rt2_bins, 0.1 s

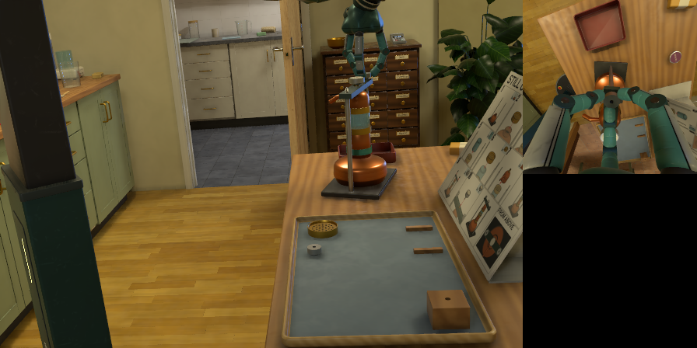R 648 -51 262, 0 0 -100, 15 -99 0, 24, tips 0 -18 152, 19 11 153, -18 10 153. Base. Camera -284 -1184 484, 46 83 -30, 86 -50 -9

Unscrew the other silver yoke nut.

0 128 128 128 128 128 128 203 128 125 128 130 129 128 126 130 127 128 128 128
